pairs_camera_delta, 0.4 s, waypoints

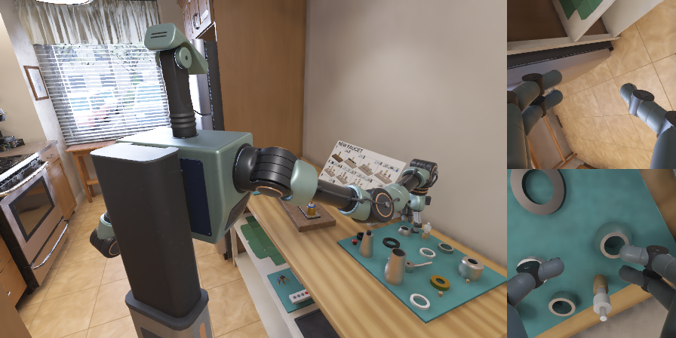R 601 221 939, 5 93 36, 26 -36 90, 52, tips 0 -35 132, 12 34 133, -12 34 133. L -281 232 1301, 20 41 89, -19 91 -37, 60, tips 0 39 145, 12 -38 147, -12 -38 146. Base. Camera 1498, -5 -93 -37

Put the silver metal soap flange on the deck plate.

R: position x=+0 y=+7 z=+2 rotation rx=+0.4 ry=+0.1 rz=+0.0 grip=+1 thumb thumb_x=+0 thumb_y=-1 thumb_z=+0 index index_x=+0 index_y=+0 index_z=+0 middle middle_x=+0 middle_y=+0 middle_z=+0 | L: position x=+0 y=+7 z=+3 rotation rx=-0.6 ry=-0.2 rz=+0.0 thumb thumb_x=+0 thumb_y=+0 thumb_z=+0 index index_x=+0 index_y=+0 index_z=+0 middle middle_x=+0 middle_y=+0 middle_z=+0 | base forward=+0 left=+0 turn_left=+0.0
